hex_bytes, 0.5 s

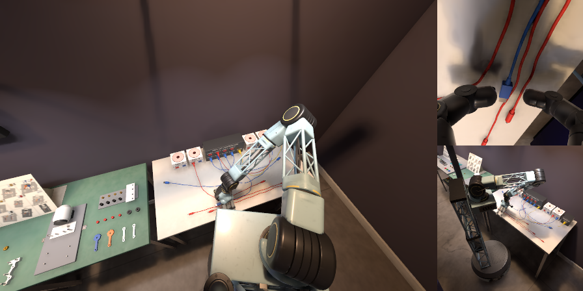R 14 1070 314, -17 97 -16, 55 -4 -84, 33, tips 0 -29 158, 30 125 157, 0 27 160, -30 125 157. Base. Head 6 53. Camera 1994, 0 80 61, 100 0 0

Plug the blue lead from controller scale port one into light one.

7CC7E48AD77B7FD883E488008257F48007E780C8007B77EB8007E0820800800800800800
